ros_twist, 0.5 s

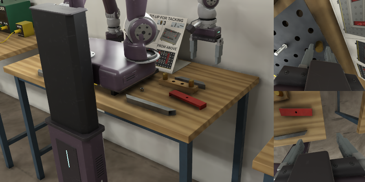R 245 -349 1118, -1 0 -100, 0 -100 0, 94. L 449 323 945, 0 1 -100, 76 -65 0, 33. Base. Camera -872 -970 1603, 68 59 -44, 64 -77 -5

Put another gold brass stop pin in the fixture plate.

right_twist: {linear: {x: 0.000, y: 0.000, z: 0.000}, angular: {x: 0.00, y: 0.00, z: 0.00}}
right_gripper: {position: 0.094}
left_twist: {linear: {x: -0.015, y: -0.184, z: 0.071}, angular: {x: -0.01, y: 0.00, z: 0.00}}
left_gripper: {position: 0.037}
cmd_vel: {linear: {x: 0.000, y: 0.000}, angular: {z: 0.000}}
